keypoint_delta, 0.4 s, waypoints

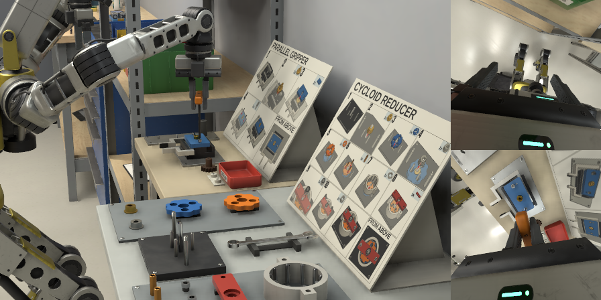R -69 439 1820, 0 100 0, 100 0 -2, 17. L -422 361 2205, 0 100 0, 38 0 -92, 110. Base. Camera 584, 0 29 96, 100 1 0

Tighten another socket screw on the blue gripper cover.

R501500502522500485479500513 L500500500 B500500500
